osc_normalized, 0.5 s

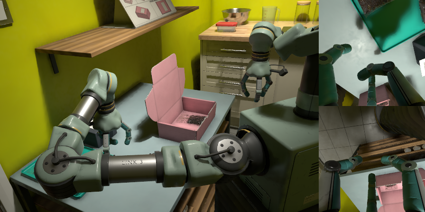R 384 -139 943, 0 1 -100, 1 100 1, 47, tips 0 -32 146, 27 16 146, -27 16 146. L 352 454 901, 6 4 -100, 74 67 7, 72, tips 0 -21 111, 49 -28 146, -48 -28 147. Base. Camera -357 476 1413, 85 -24 -48, -32 -94 -8

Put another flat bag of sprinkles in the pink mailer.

[0.000, 0.000, 0.000, 0.000, 0.000, 0.000, 0.34, 0.000, 0.000, 0.000, 0.000, 0.000, 0.000, 0.000, 0.000, 0.000, 0.003, 0.649, -0.133, -0.053, 0.065, 0.002, -0.03, 0.000, -0.002, 0.001, 0.000, 0.000, 0.000, 0.000, 0.000, 0.000, 0.000, 0.000, 0.000]
